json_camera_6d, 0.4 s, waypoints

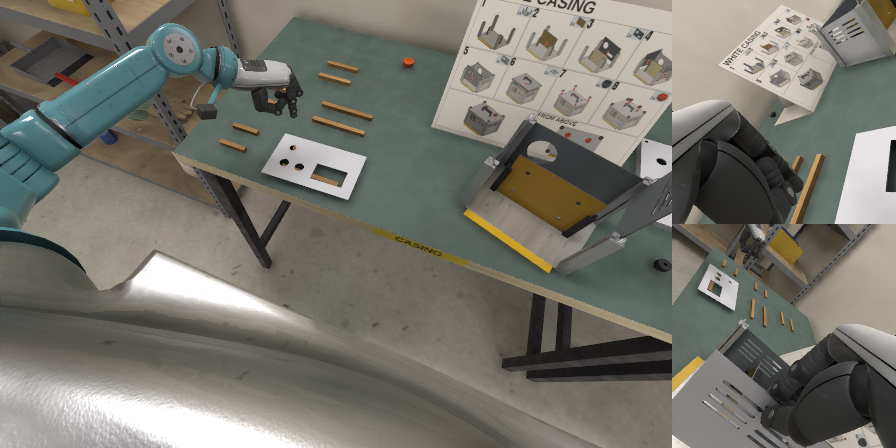R 492 -67 406, -15 34 93, -69 -71 14, 0, tips 16 40 124, 22 52 126, 5 53 125. L -90 -227 607, 29 35 89, -88 46 11, 0, tips 21 -44 80, 18 -48 125, 6 -43 74. Base. Head 23 62. Camera 1406, 0 -48 -88
{"right": {"position": [0.492, -0.067, 0.406], "rotation": [-0.704, 0.622, -0.342, -0.694, -0.706, 0.144], "gripper": 0.000, "thumb": [0.016, 0.040, 0.124], "index": [0.022, 0.052, 0.126], "middle": [0.005, 0.053, 0.125]}, "left": {"position": [-0.090, -0.227, 0.607], "rotation": [0.373, 0.817, -0.441, -0.881, 0.460, 0.107], "gripper": 0.000, "thumb": [0.021, -0.044, 0.080], "index": [0.018, -0.048, 0.125], "middle": [0.006, -0.043, 0.074]}, "base": [0.000, 0.000, 0.000], "head": [0.401, 1.076]}

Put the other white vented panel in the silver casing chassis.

{"right": {"position": [0.492, -0.043, 0.450], "rotation": [-0.705, 0.624, -0.338, -0.692, -0.709, 0.134], "gripper": 0.001, "thumb": [0.018, 0.053, 0.119], "index": [0.020, 0.041, 0.122], "middle": [0.005, 0.047, 0.122]}, "left": {"position": [-0.090, -0.226, 0.606], "rotation": [0.373, 0.820, -0.435, -0.880, 0.461, 0.113], "gripper": 0.000, "thumb": [0.021, -0.044, 0.081], "index": [0.017, -0.048, 0.124], "middle": [0.006, -0.043, 0.074]}, "base": [0.000, 0.000, 0.000], "head": [0.401, 1.075]}
